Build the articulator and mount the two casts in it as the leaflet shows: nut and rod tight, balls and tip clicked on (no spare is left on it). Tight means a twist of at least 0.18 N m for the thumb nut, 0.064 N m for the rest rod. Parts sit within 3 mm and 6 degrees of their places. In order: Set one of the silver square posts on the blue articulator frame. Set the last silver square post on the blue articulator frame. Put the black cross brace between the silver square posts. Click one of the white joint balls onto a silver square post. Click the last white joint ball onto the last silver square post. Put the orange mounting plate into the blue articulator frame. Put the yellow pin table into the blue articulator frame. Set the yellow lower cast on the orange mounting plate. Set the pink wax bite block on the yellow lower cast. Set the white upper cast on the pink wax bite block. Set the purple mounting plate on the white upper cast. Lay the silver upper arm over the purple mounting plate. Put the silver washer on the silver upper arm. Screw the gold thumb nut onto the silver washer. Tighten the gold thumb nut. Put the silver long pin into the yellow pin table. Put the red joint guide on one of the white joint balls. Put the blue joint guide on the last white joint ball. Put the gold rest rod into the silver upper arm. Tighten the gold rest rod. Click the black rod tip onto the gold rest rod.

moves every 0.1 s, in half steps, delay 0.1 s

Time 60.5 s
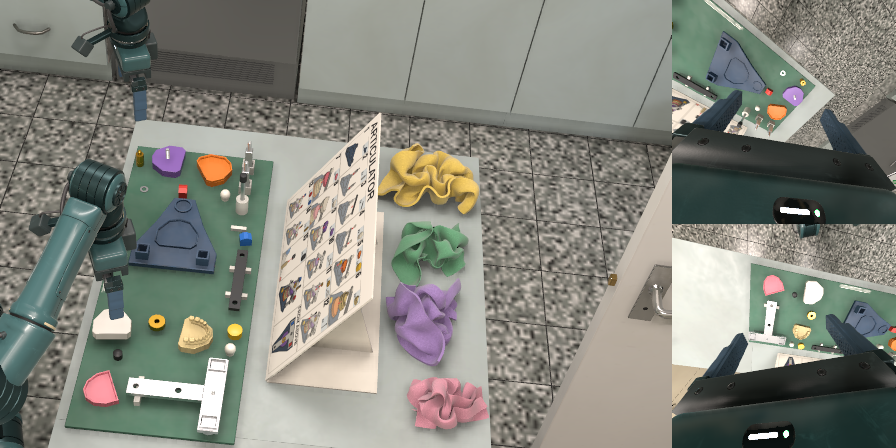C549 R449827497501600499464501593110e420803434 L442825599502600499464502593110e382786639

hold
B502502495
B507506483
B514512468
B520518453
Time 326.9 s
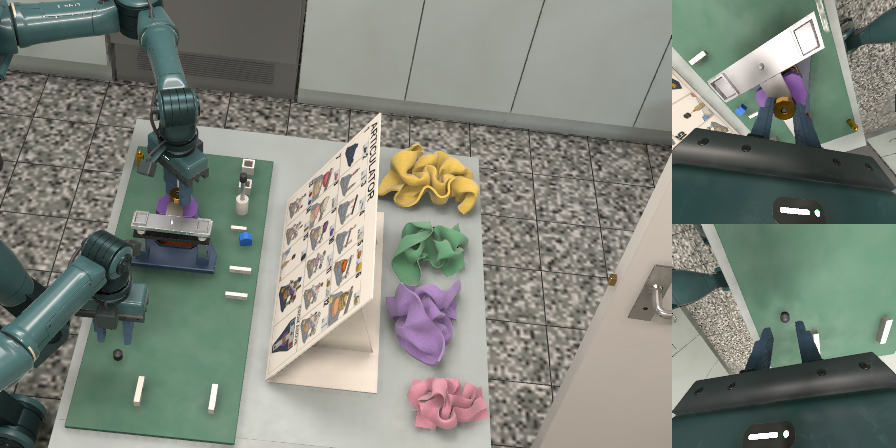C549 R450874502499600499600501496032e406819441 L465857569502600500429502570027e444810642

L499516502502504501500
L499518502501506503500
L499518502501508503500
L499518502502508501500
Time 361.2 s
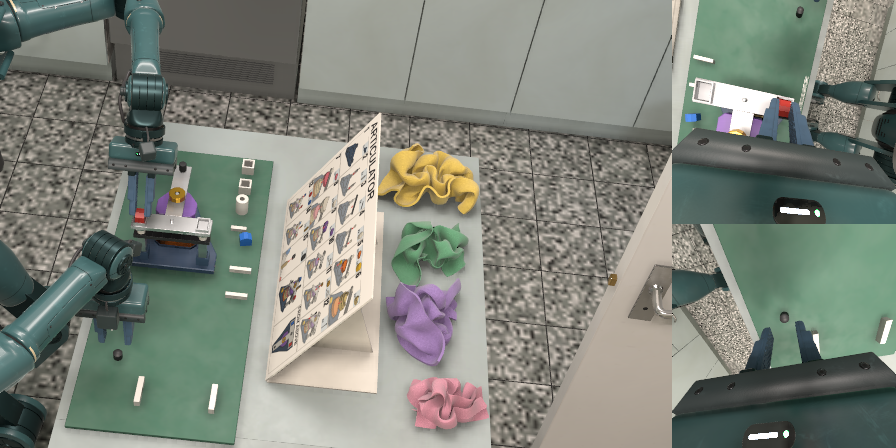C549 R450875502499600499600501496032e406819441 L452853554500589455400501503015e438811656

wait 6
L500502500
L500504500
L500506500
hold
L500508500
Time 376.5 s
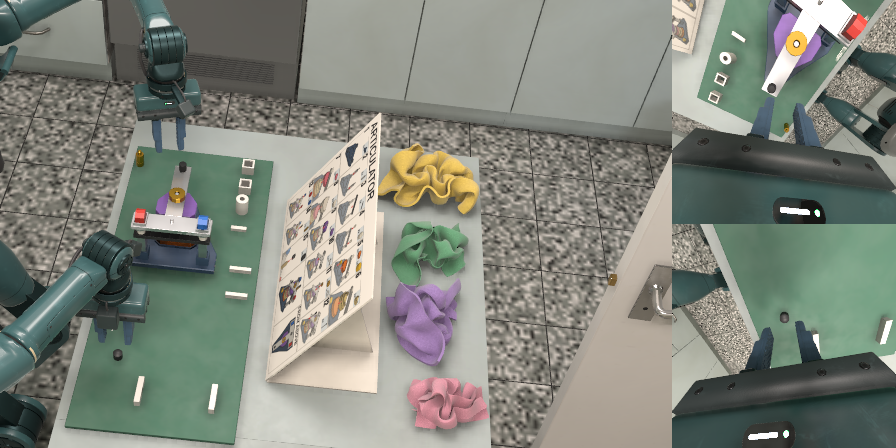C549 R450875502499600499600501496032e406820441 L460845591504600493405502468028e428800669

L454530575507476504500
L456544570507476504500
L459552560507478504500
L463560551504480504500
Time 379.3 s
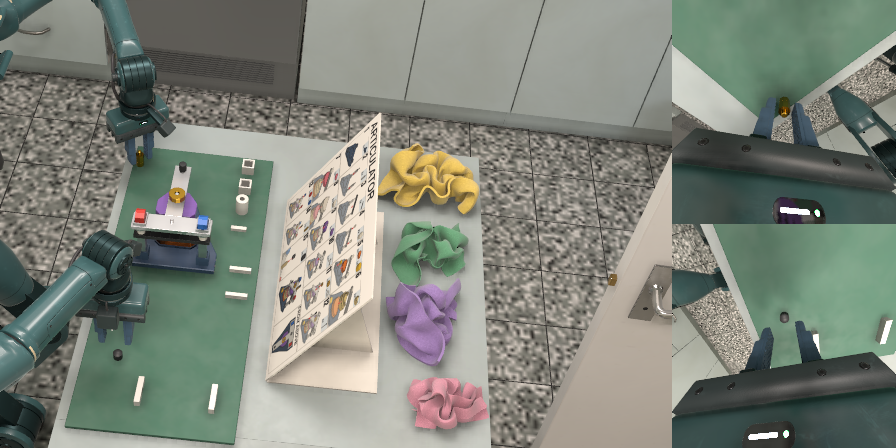C549 R450875502499600499600501496032e406819441 L445882615501600502417502444024e412814684

L499508502
hold
L500502500
hold
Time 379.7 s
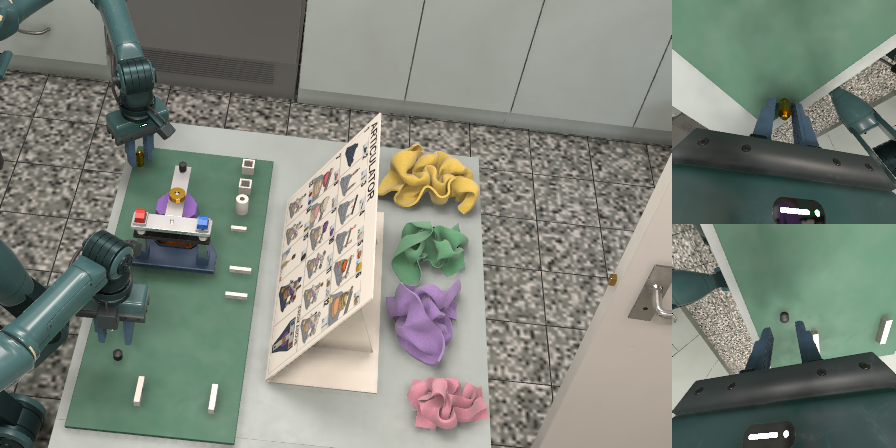C549 R450875502499600499600501496032e406819441 L445884615501600502417502444024e412815684

hold
L501498498500500500497
L501496498
L503496499
hold
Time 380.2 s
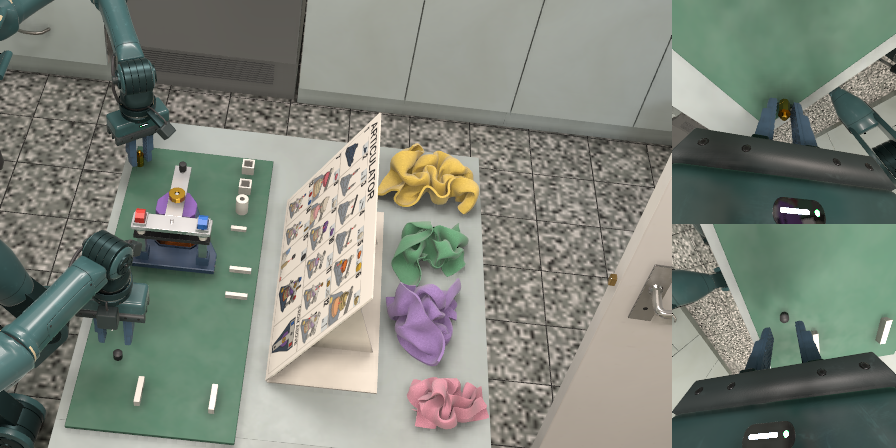C549 R450875502499600499600501496032e406819441 L446883615501600502417502444021e413815684

hold
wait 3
L500500500500500500479
hold
hold
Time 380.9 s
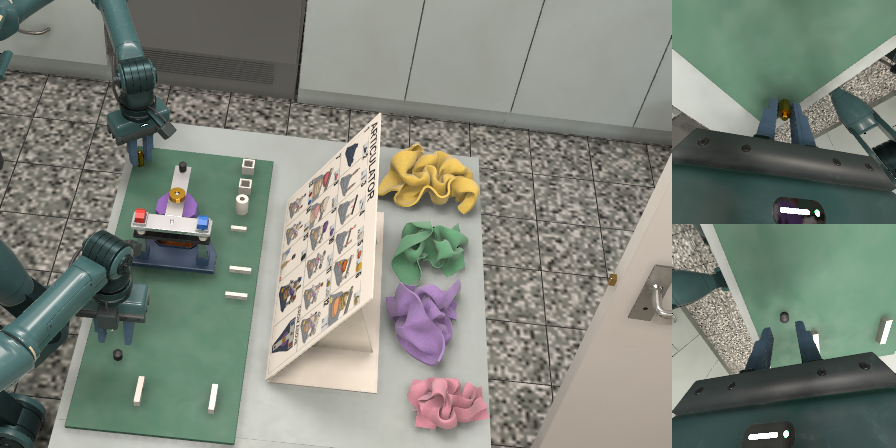C549 R450875502499600499600501496032e406819441 L446883615501600502417502444015e413815684

hold
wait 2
Re500508500 L498480499e498502504
L499456497
L501436494500496500500
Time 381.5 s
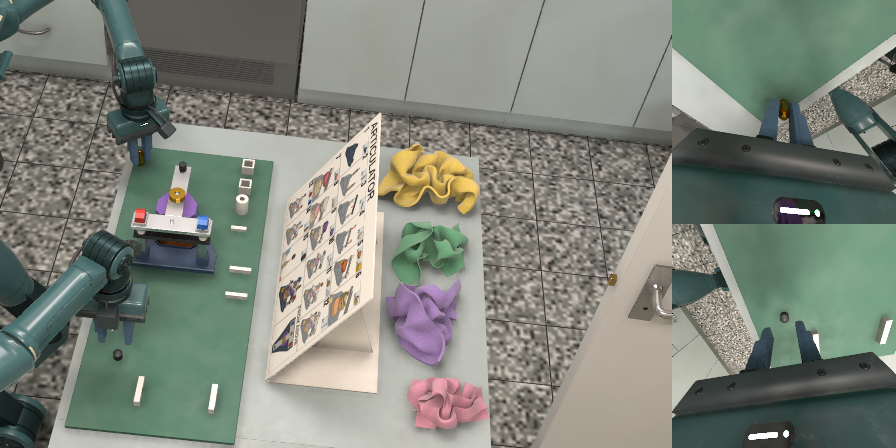C549 R450875502499600499600501496032e406820441 L445879614501600502417502444015e412814685

L503424486500492500500
L505420476500482500500
L512420466500472500500
L515424461500466500500
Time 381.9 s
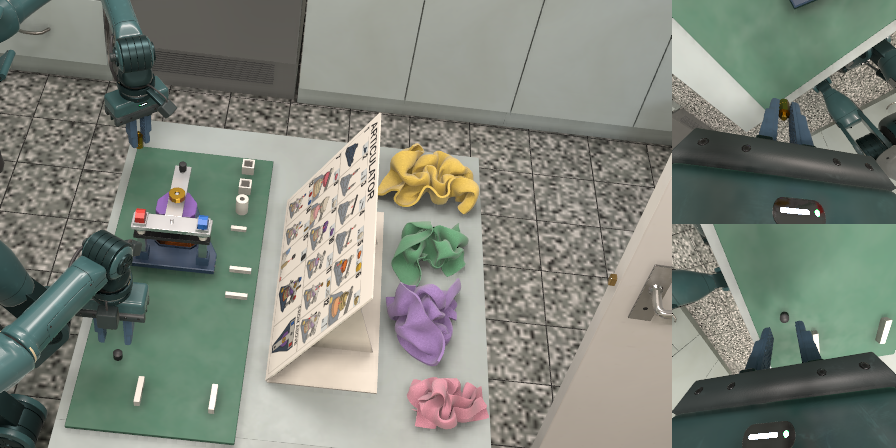C549 R450875502499600499600501496032e406820441 L447864611501600502423502436015e416809682

L517426457500466500500e538460463
L518434451500466500500
L518444446500466500500
L520460441500466500500
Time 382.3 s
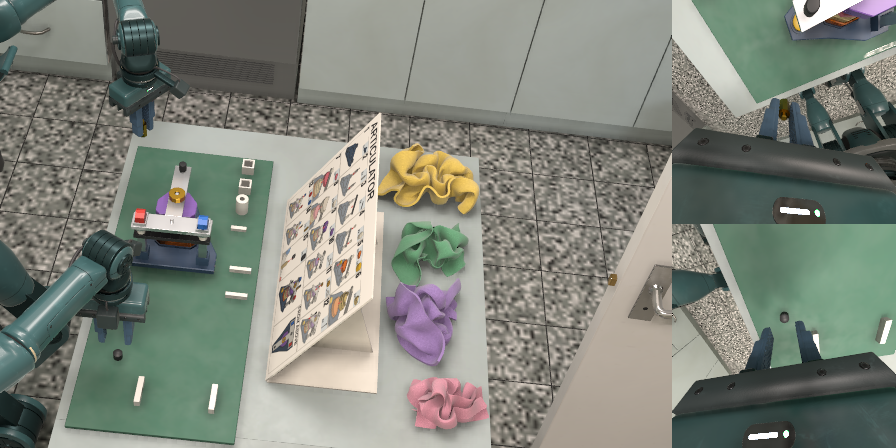C549 R450875502499600499600501496032e406820441 L451847600500600502445502417015e425801673

L520472436500466500500
L523486431500466500500e539476439
L528494427500468500500
L531498424498466499500
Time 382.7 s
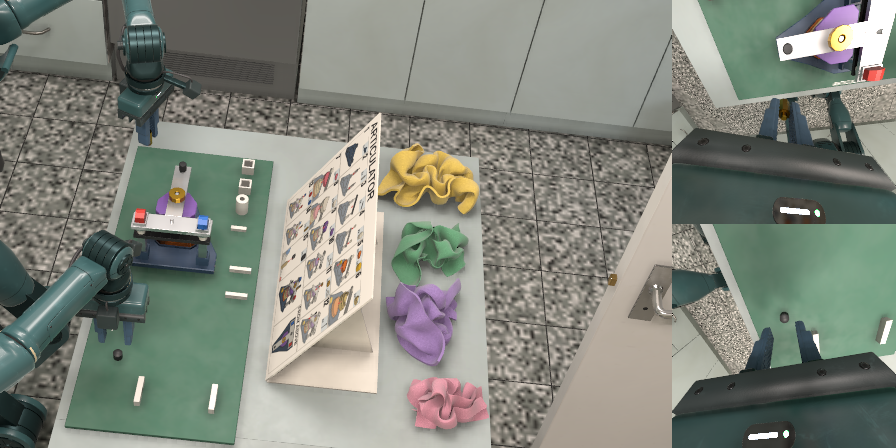C549 R450875502499600499600501496032e406820441 L456844588499600503465502407015e434796659

L529500423498466499500
L530500421498466499500
L532498422500468500500
L529498423500468500500
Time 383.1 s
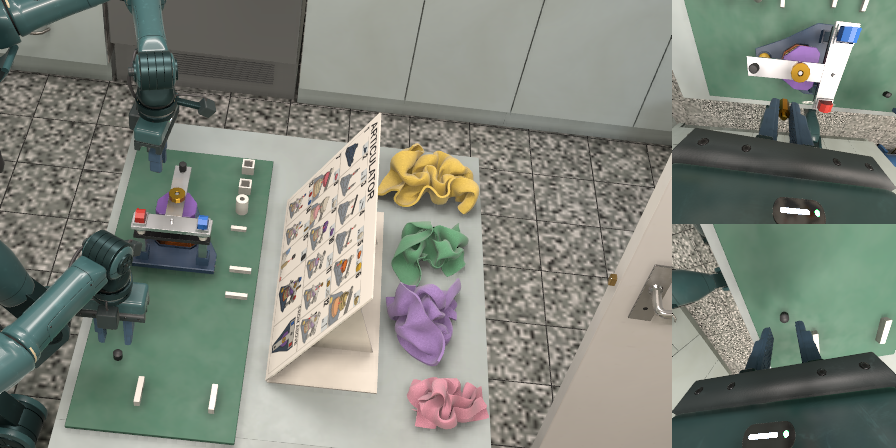C549 R450875502499600499600501496032e406820441 L463843572499600502489502401015e441794642

L526502426501468498500
L521514444499474497500
L517524462498482499500
L510530480498490499500
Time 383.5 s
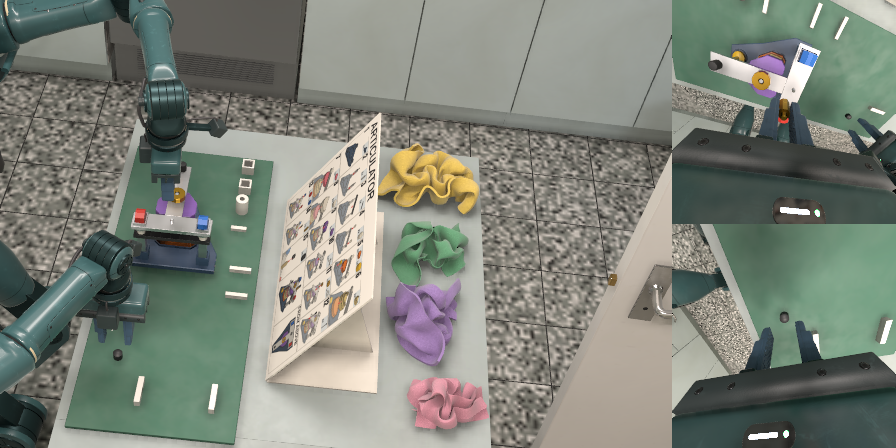C549 R450875502499600499600501496032e406820441 L468845559498600502510502401015e444794629

L504528493
L498516499
L499504502
hold
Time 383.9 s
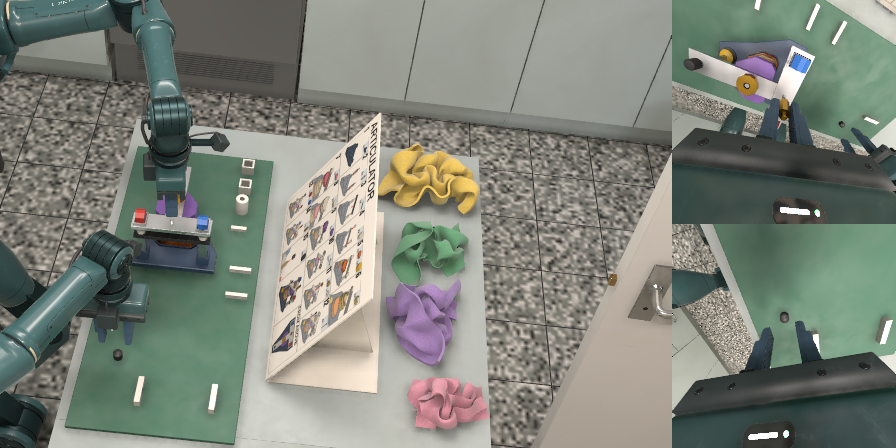C549 R450875502499600499600501496032e406820441 L469850557499600502513502401015e444796629

hold
L500500500
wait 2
L500502500
L501504498
L501506498
L501506498
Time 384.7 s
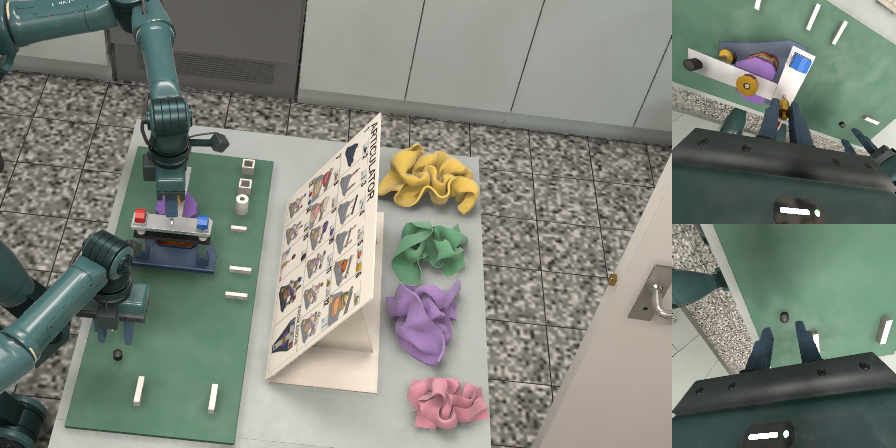C549 R450875502499600499600501496032e406820441 L469850557499600502513502401015e444796629

L500506500
L500506500
L501506498
L501506498
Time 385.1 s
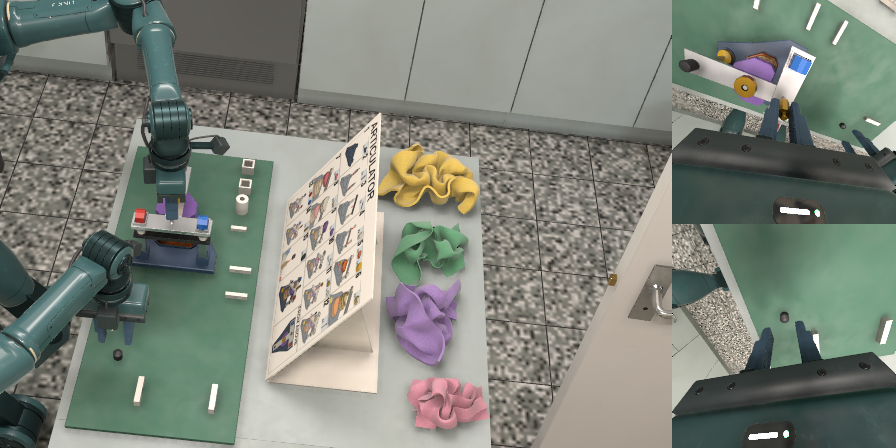C549 R450875502499600499600501496032e406820441 L469852557499600502513502401015e445797628

L500506500
L500506500
L500506500
L500506500
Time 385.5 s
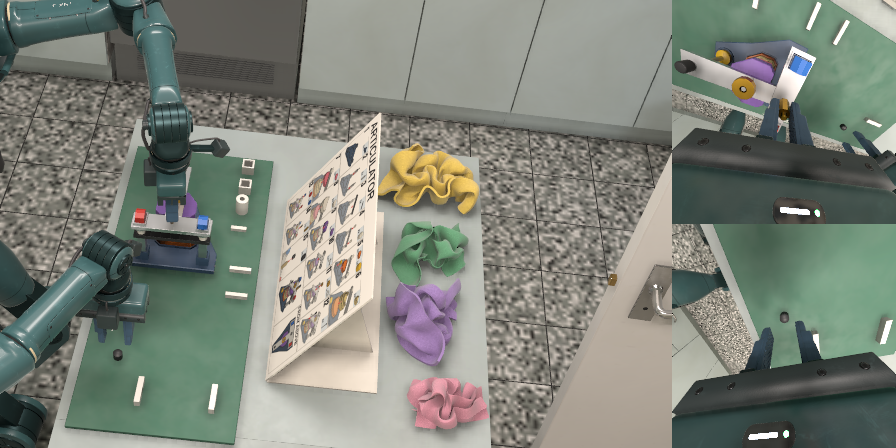C549 R450875502499600499600501496032e406820441 L469853557499600502513502401015e445798628

L500506500
L500506500
L500506500
L498506499
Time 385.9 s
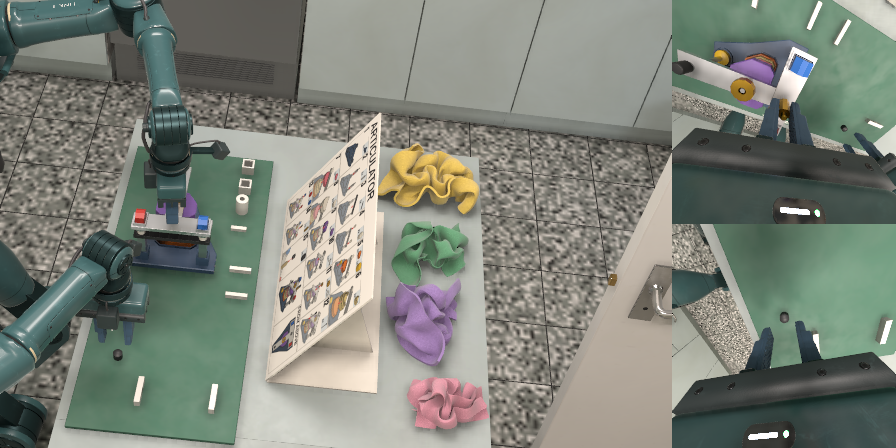C549 R450875502499600499600501496032e406820441 L469855557499600502513502401015e445798629

L498504499
L500506500
hold
L500500500
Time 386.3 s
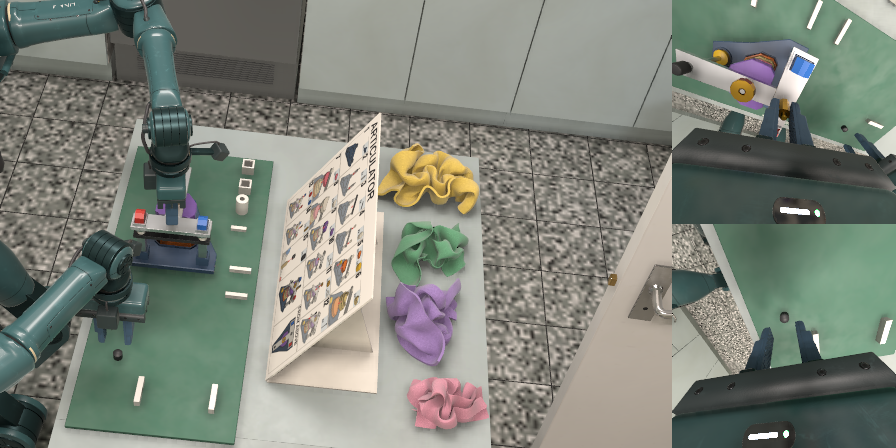C549 R450875502499600499600501496032e406820441 L469855557499600501513502401015e445799629

hold
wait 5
L499502502
hold
hold
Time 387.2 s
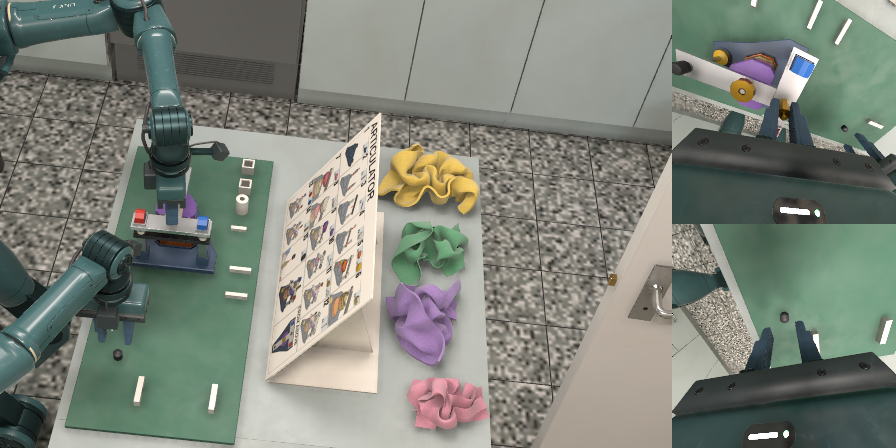C549 R450875502499600499600501496032e406820441 L469855557499600501513501401015e445799629

hold
L499502502500500500504
hold
hold
L500502500
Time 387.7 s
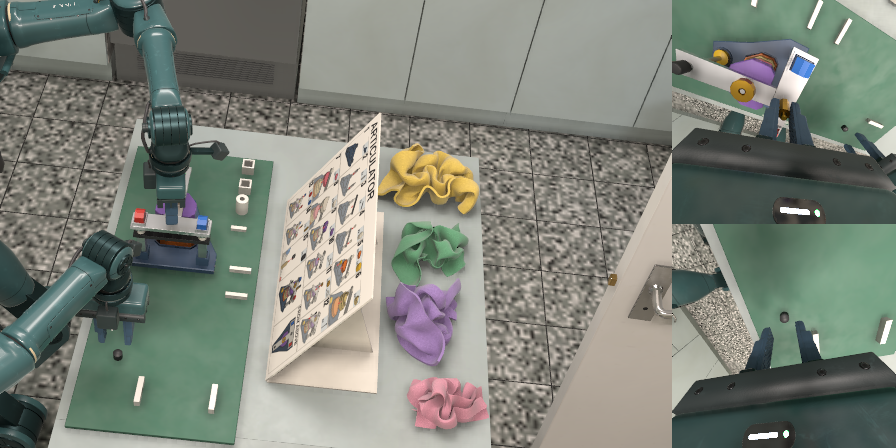C549 R450875502499600499600501496032e406820441 L469855557499600501513501401015e445799629

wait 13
L500502500500506500500
L500502500500518500500
L500502500500528500500
L500502500500532500500
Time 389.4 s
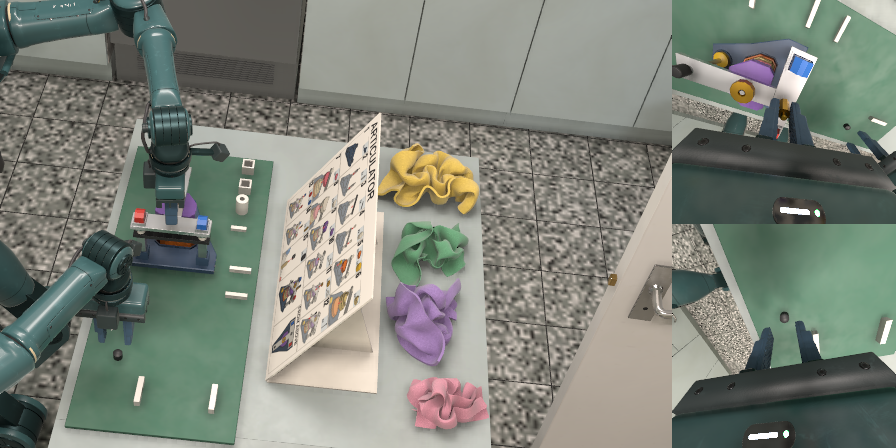C549 R450875502499600499600501496032e406820441 L469855557499600501504501400015e445799629

L500502500500532500500
L500502500500532500500
L500502500500532500500
L502502501500530500500
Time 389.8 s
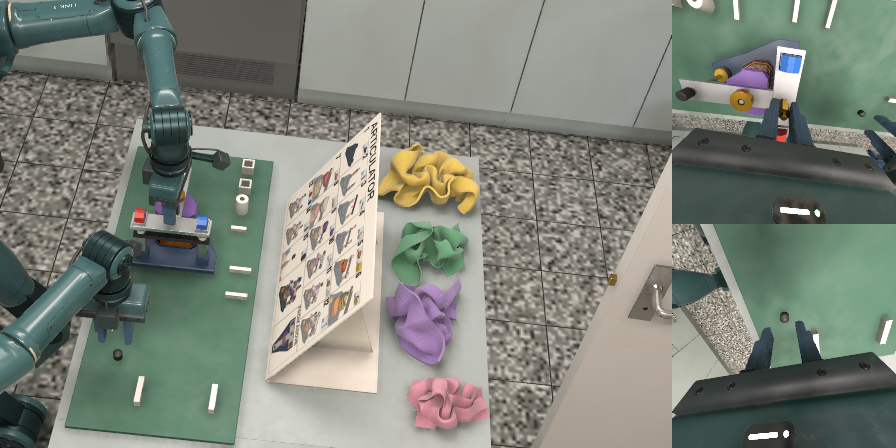C549 R450875502499600499600501496032e406820441 L469855556499600502481501402015e445800629

L502502501500530500500
L500502500500530500500
L500502500500530500500
L500502500500532500500
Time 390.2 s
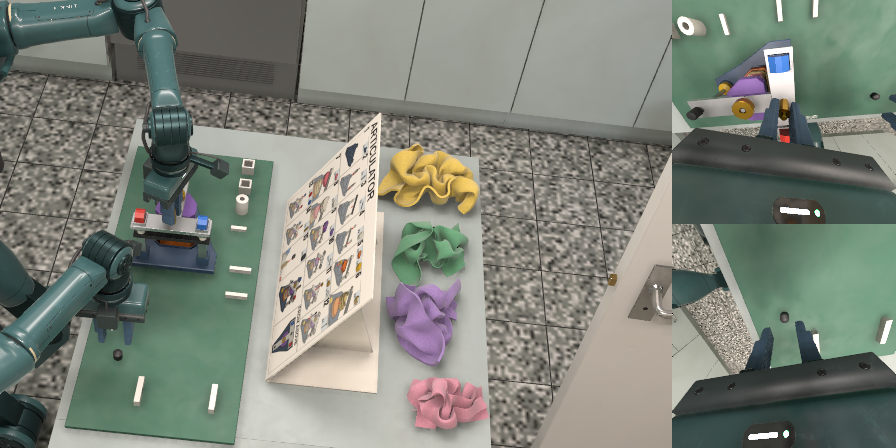C549 R450875502499600499600501496032e406820441 L469855555500600502459501409015e445801629

L500502500500532500500
L499502502500532500500
L499502502500530500500
L500502500500530500500
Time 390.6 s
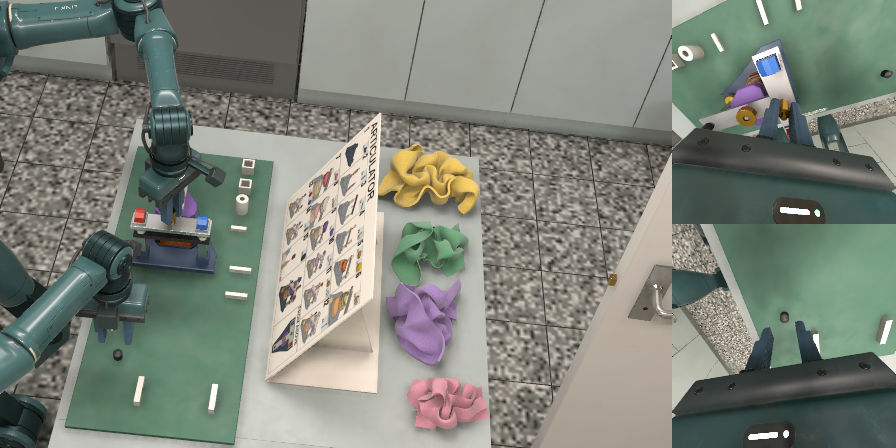C549 R450875502499600499600501496032e406820441 L468855554500600502439501421015e445801629

L500502500500530500500
L500502500500532500500
L502502501500524500500
L502502501500512500500
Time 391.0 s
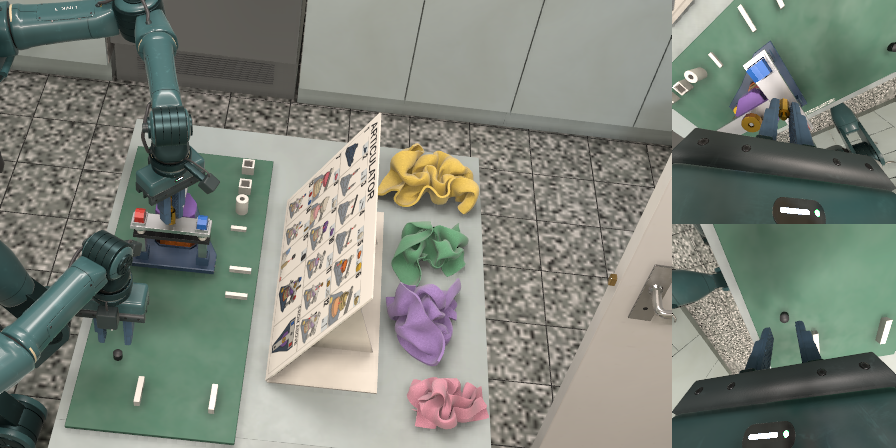C549 R450875502499600499600501496032e406820441 L468855554500600502422501437015e446802629

L500502500
hold
hold
L500502500500516500500
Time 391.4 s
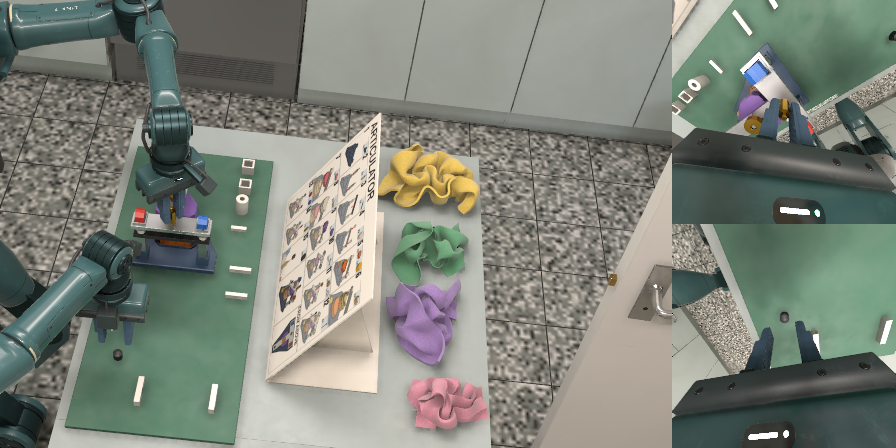C549 R450875502499600499600501496032e406820441 L468855554501600502420502441015e446802629

L500502500500546500500
L500502500500566500500
L500502500500574500500
L500502500500576500500
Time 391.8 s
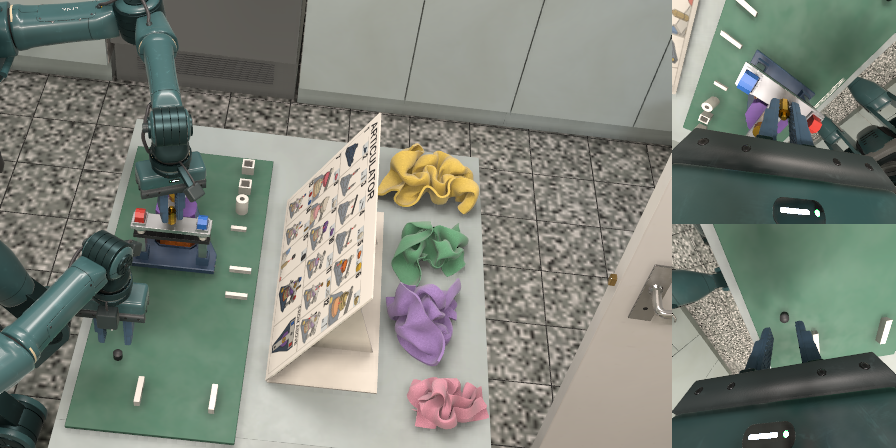C549 R450875502499600499600501496032e406820441 L466855553501600501402502478015e446803629

L502502501500576500500
L502502501500576500500
L502502501500576500500
L500502500500576500500
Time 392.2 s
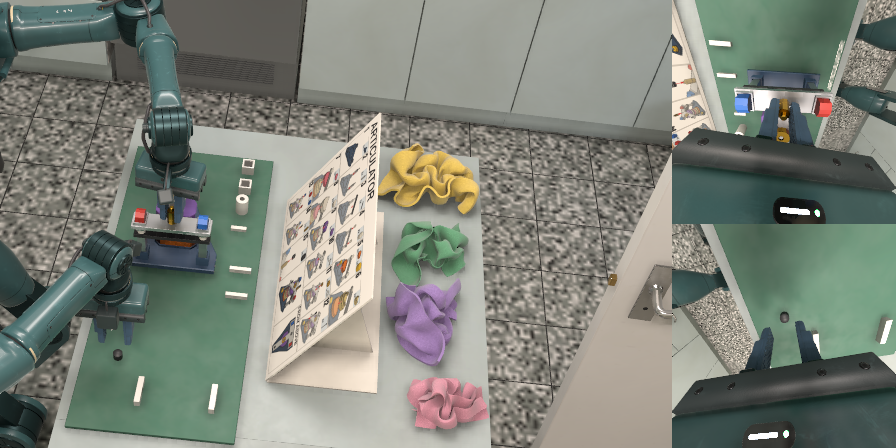C549 R450875502499600499600501496032e406820441 L465855554502600500406502534015e446804629

L500502500500576500500
L500502500500576500500
L502502501500576500500
L502502501500576500500
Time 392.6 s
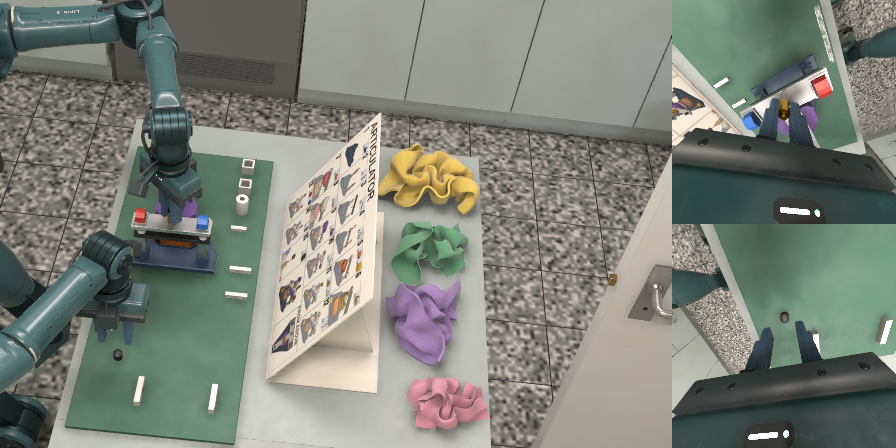C549 R450875502499600499600501496032e406820441 L463855555502600499439502579015e446806629

L500502500500574500500
L500502500500576500500
L500502500500576500500
L500502500500576500500
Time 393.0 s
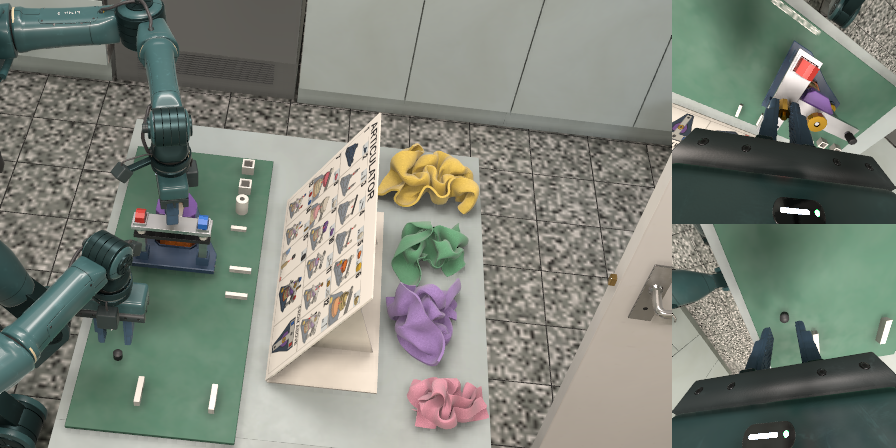C549 R450875502499600499600501496032e406820441 L463855556501600498491502600015e446807629

L500502500500576500500
L502502501500576500500
L502502501500576500500
L503502499500576500500
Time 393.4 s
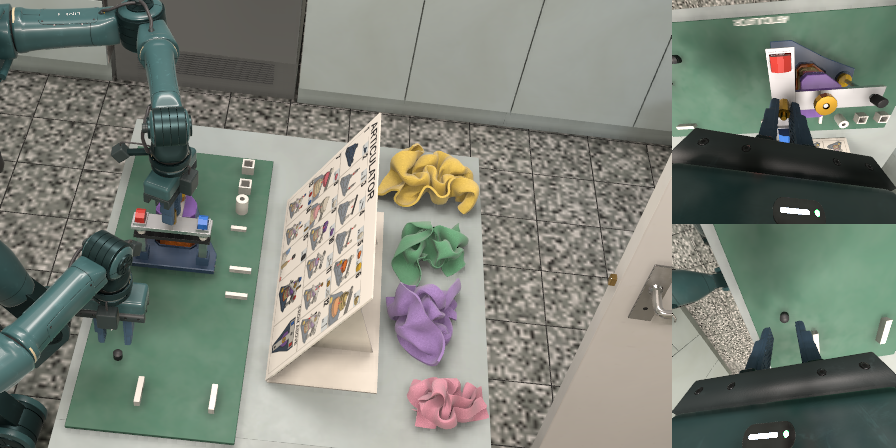C549 R450875502499600499600501496032e406820441 L463855558500600498546502589015e446808629

L501502498500558500500
L500502500500528500500
hold
hold
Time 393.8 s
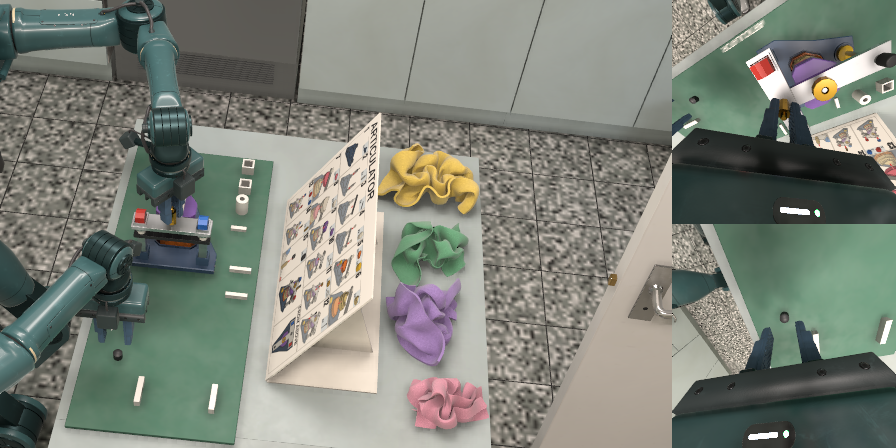C549 R450875502499600499600501496032e406820441 L464855559500600498567502574015e446808629

L500500500500500500514
L500500500500500500510
hold
hold
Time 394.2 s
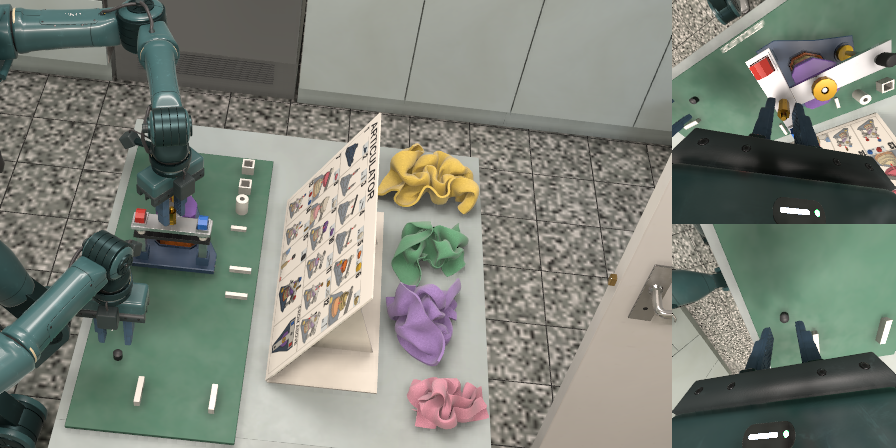C549 R450875502499600499600501496032e406820441 L464855559500600498567502574025e446808629

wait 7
L500500500500486500500
L500500500500462500500
L500500500500444500500
L500500500500438500500
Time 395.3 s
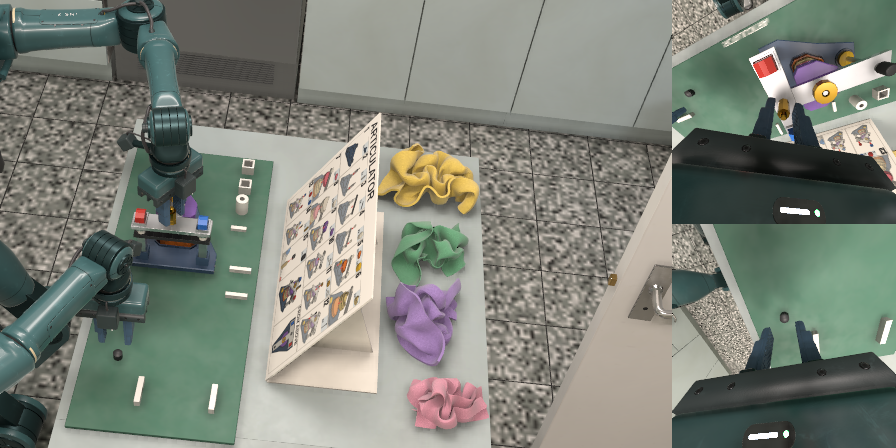C549 R450875502499600499600501496032e406820441 L463855558500600498547502588025e446808629

L500500500500438500500
L500500500500438500500
L500500500500438500500
L500500500500438500500
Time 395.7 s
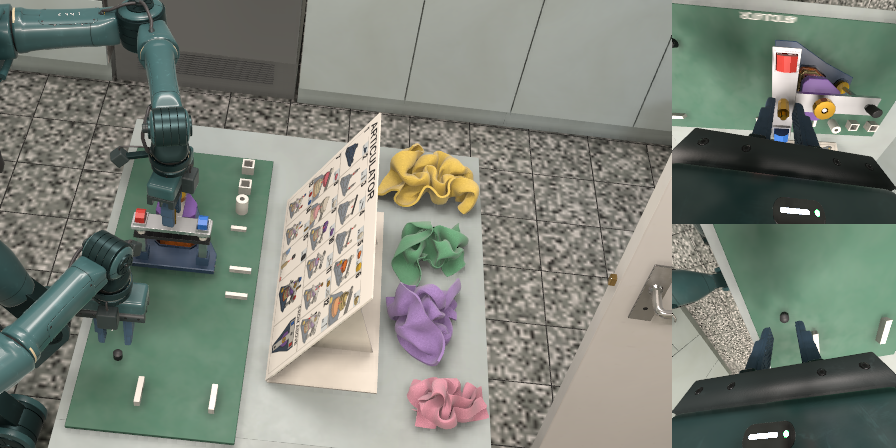C549 R450875502499600499600501496032e406820441 L463855557501600498508502600025e446807629

L500500500500440500500
L500500500500440500500
L501500498500438500500
L503500499500438500500
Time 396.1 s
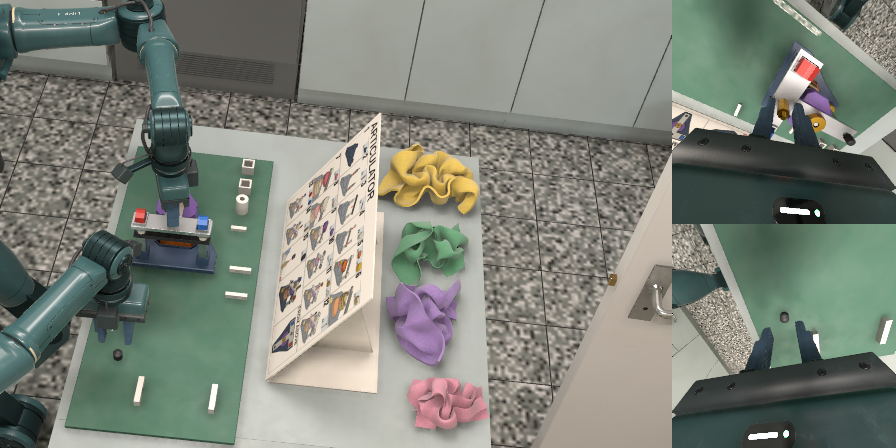C549 R450875502499600499600501496032e406820441 L463855556502600499463502593025e446807629

L500500500500438500500
L499500502500438500500
L499500502500438500500
L500500500500438500500
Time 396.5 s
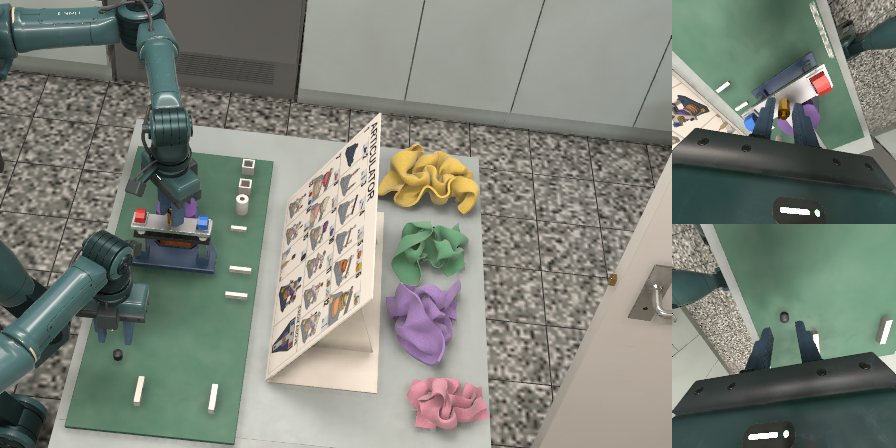C549 R450875502499600499600501496032e406820441 L464855554502600500425502566025e446806629

L500500500500438500500
L498500499500438500500
L500500500500438500500
L500500500500438500500
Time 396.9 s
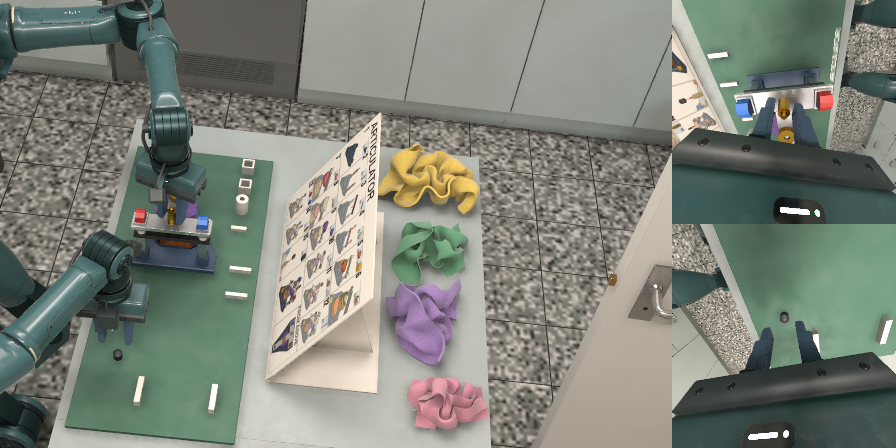C549 R450875502499600499600501496032e406820441 L465855554502600501403502526025e446806629

L500500500500438500500
L500500500500440500500
L500500500500438500500
L500500500500438500500
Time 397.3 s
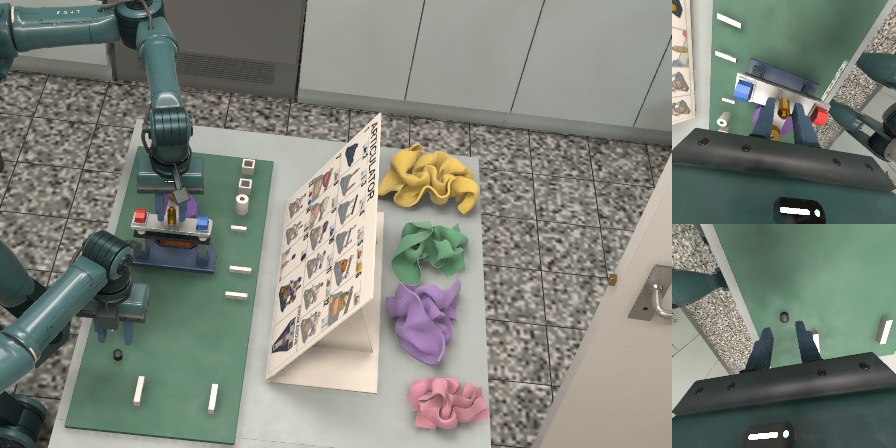C549 R450875502499600499600501496032e406820441 L466855554501600502402502480025e446805629

L500500500500438500500
L500500500500440500500
L502500501500438500500
L500500500501452498500
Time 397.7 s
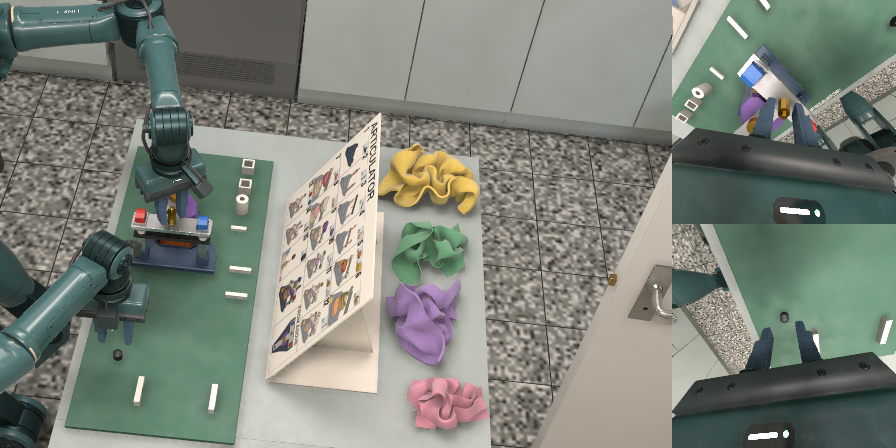C549 R450875502499600499600501496032e406820441 L468855554500600502421501438025e446805629

L500500500501478498500
L498500499500494500500
L500500500
hold
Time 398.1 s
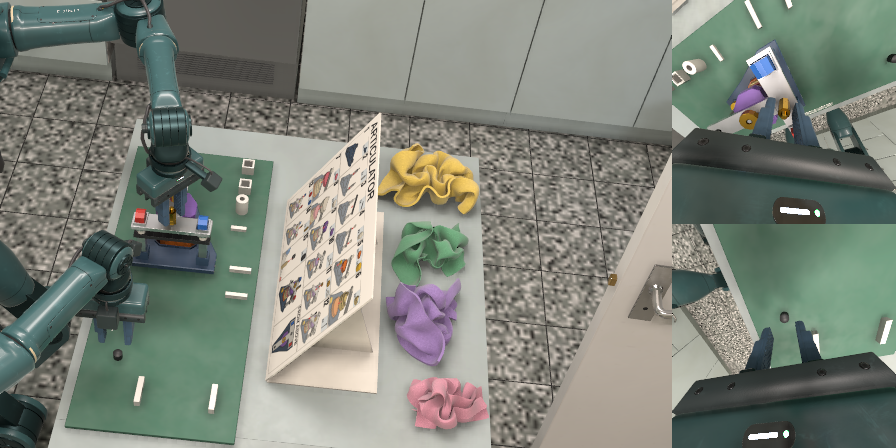C549 R450875502499600499600501496032e406820441 L468855554500600502433502426025e446804629

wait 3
L500500500500500500494
hold
hold
L500500500500500500494
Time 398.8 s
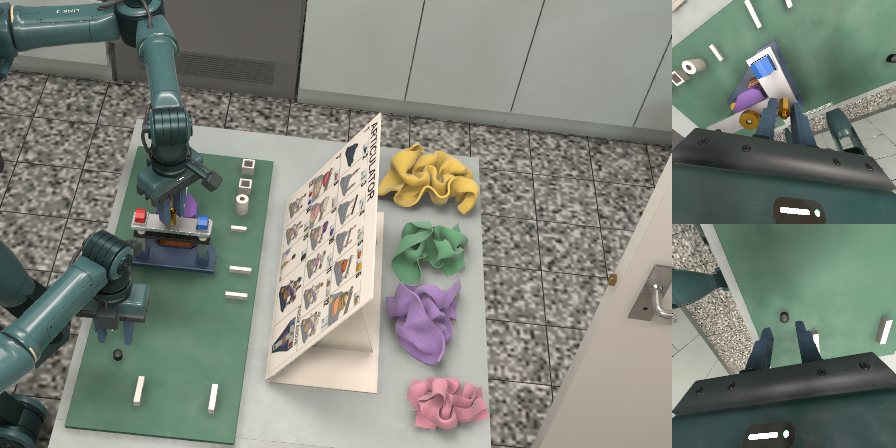C549 R450875502499600499600501496032e406820441 L468855554500600502433502426019e446804629

hold
L500500500500500500495
hold
L500500500500500500495
L500500500500500500504
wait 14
L500500500500518500500
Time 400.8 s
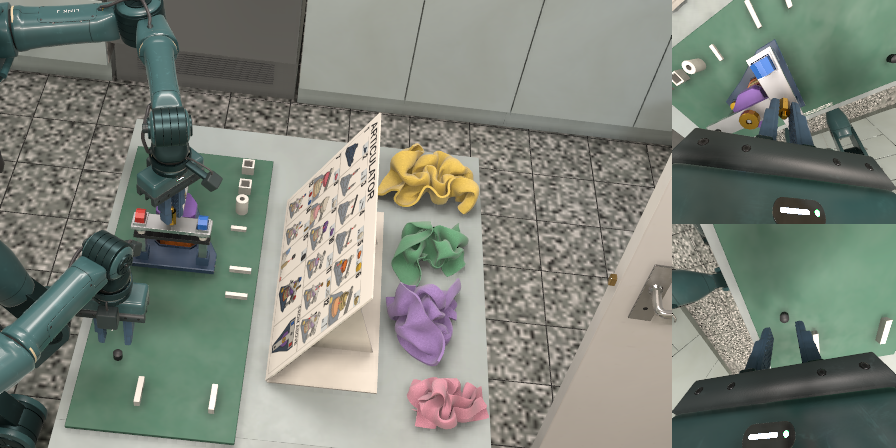C549 R450875502499600499600501496032e406820441 L468855554500600502433502426015e446804629

L500500500500550500500
L500500500500572500500
L500500500500578500500
L500500500500580500500
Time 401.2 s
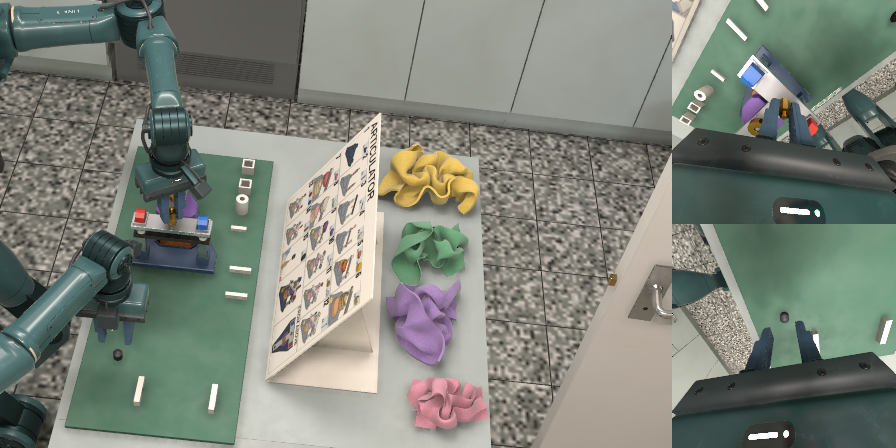C549 R450875502499600499600501496032e406820441 L467855554501600502407502464015e446805629

L500500500500582500500
L500500500500580500500
L500500500500580500500
L500500500500580500500
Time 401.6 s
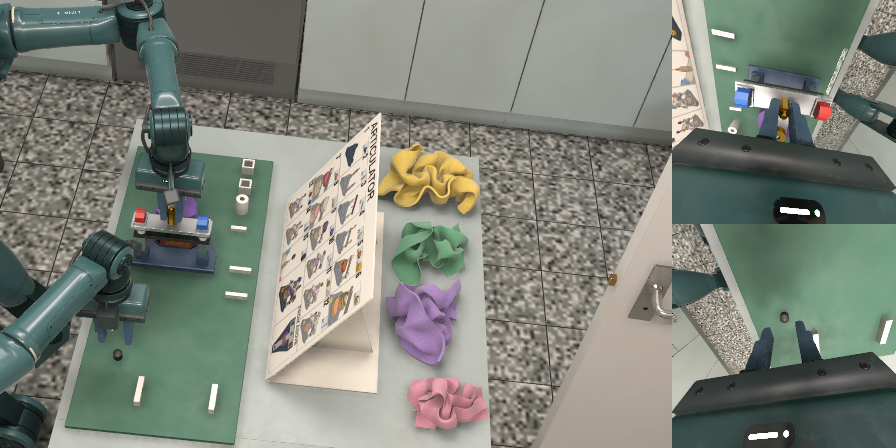C549 R450875502499600499600501496032e406820441 L465855554502600501405502531015e446807629

L500500500500578500500
L500500500500578500500
L500500500500580500500
L500500500500580500500
